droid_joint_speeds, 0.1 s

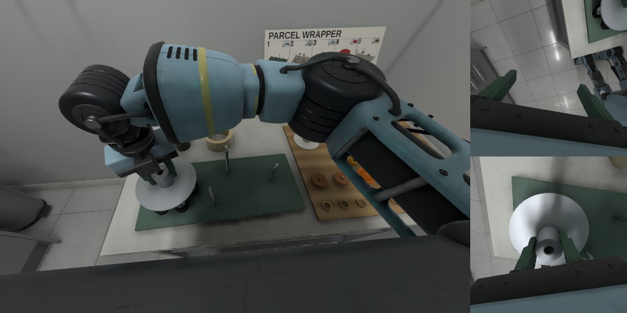R joints 125 -12 -89 82 -86 91 -109, 404 155 104, 0 0 -100, 39 -92 0, 40. L joints 40 94 27 128 -62 115 -163, 304 408 260, 0 0 -100, -48 -88 0, 110. Torso joints 351. Base. Head -5 54. Camera 206 -6 442, 58 -5 -81, -8 -100 0

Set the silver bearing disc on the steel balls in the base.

[-0.05, 0.00, -0.05, 0.02, -0.04, -0.05, 0.02, 1.00, 0.00, 0.00, 0.00, 0.00, 0.00, 0.00, 0.00, 0.00, 0.000, 0.000, 0.000, 0.00, 0.00, 0.00]
